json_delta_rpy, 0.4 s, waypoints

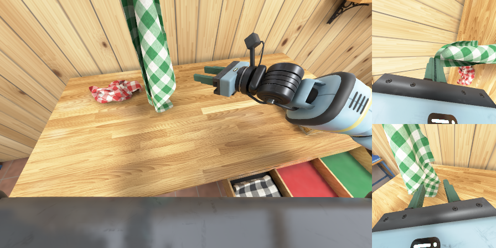R 564 -54 1013, 62 73 -27, 76 -65 0, 46. L 607 125 1297, 86 0 -50, -50 0 -86, 2. Base. Head 0 55. Camera 203 0 1247, 57 0 -82, 0 -100 0

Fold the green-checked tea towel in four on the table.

{"right": {"position": {"x": 0.0, "y": 0.0, "z": 0.1}, "rotation": {"roll": -0.1, "pitch": 0.1, "yaw": -0.1}}, "left": {"position": {"x": -0.1, "y": 0.0, "z": 0.1}, "rotation": {"roll": 0.0, "pitch": -0.1, "yaw": 0.0}, "grip": 0.00}, "base": {"forward": -0.1, "left": -0.1, "turn_left": 0.0}}
